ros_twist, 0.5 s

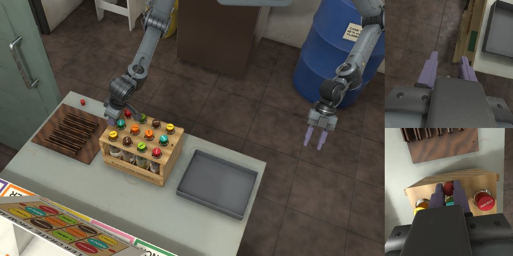R 288 -497 1037, -11 -26 -96, -91 41 0, 19. L 410 246 1065, 55 -20 -81, -35 -94 0, 39. Base. Camera 1140 -288 2134, -60 7 -80, 3 100 6

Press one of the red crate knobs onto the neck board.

right_twist: {linear: {x: 0.000, y: 0.000, z: 0.008}, angular: {x: 0.00, y: 0.00, z: 0.00}}
right_gripper: {position: 0.019}
left_twist: {linear: {x: 0.000, y: 0.000, z: 0.000}, angular: {x: 0.00, y: 0.00, z: 0.00}}
left_gripper: {position: 0.039}
cmd_vel: {linear: {x: 0.000, y: 0.000}, angular: {z: 0.000}}
